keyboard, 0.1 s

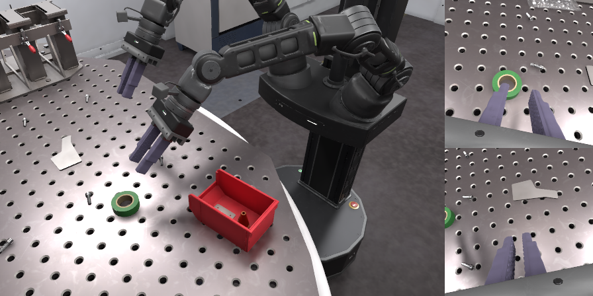R -254 505 810, -43 81 -40, -68 0 74, 14. L -186 554 591, -60 72 -35, -50 0 87, 32. Camera 1600, 0 65 76, 100 0 0

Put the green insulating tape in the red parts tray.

L> a8 f6 s5 x3
